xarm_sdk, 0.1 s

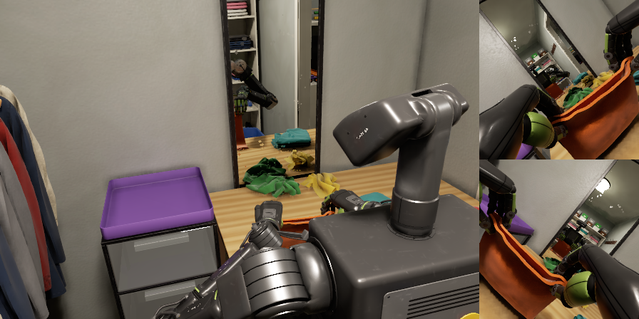R 485 -86 970, 60 22 -77, 73 27 63, 2, tips 16 39 124, 22 57 125, 3 56 125, -13 51 122, -28 53 109. L 488 77 971, 59 -22 -77, -73 27 -63, 2, tips 14 -38 124, 22 -55 126, 4 -55 125, -13 -49 122, -27 -50 109. Base. Camera -396 346 1580, 90 -17 -40, -22 -97 -6
right.set_servo_cartesian([485.1, -85.9, 969.5, 140.7, 0.1, 110.1])
right.set_gripper_position(17)
right.move_thumb(16.2, 39.2, 123.7)
right.move_index(21.8, 56.6, 124.8)
right.move_middle(3.4, 55.7, 124.7)
right.move_ring(-12.7, 51.0, 121.9)
right.move_little(-27.5, 52.9, 109.2)
left.set_servo_cartesian([488.0, 76.7, 971.0, -140.7, -0.1, -110.1])
left.set_gripper_position(19)
left.move_thumb(14.5, -37.8, 124.2)
left.move_index(21.9, -54.9, 125.8)
left.move_middle(4.1, -55.0, 125.5)
left.move_ring(-12.6, -48.8, 122.1)
left.move_little(-27.4, -50.0, 109.2)
base.move(0.0, 0.0, 0.0)

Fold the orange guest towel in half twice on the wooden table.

right.set_servo_cartesian([489.9, -87.7, 998.0, 143.0, -0.1, 110.1])
right.set_gripper_position(0)
right.move_thumb(16.5, 53.6, 118.4)
right.move_index(20.9, 48.3, 121.6)
right.move_middle(3.8, 51.5, 123.0)
right.move_ring(-12.7, 51.8, 121.9)
left.set_servo_cartesian([492.2, 77.5, 998.5, -143.0, 0.0, -110.1])
left.set_gripper_position(0)
left.move_thumb(19.4, -72.8, 106.2)
left.move_index(19.9, -34.9, 116.8)
left.move_middle(4.6, -45.1, 120.6)
left.move_ring(-12.6, -49.4, 122.0)
left.move_little(-27.5, -49.9, 109.2)
